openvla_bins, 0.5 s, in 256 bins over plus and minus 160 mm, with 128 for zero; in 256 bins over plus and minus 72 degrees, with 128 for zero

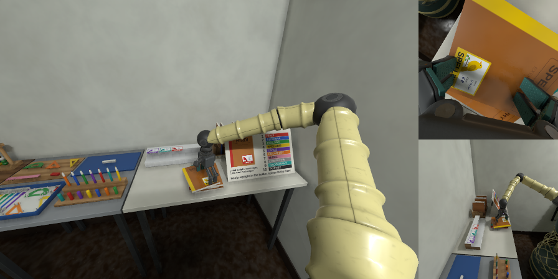R -16 201 819, 0 88 47, -56 -39 73, 112. Base. Head -29 28. Camera 606, 0 -88 -47

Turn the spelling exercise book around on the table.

116 130 124 128 70 97 255 128 128 128 128 128
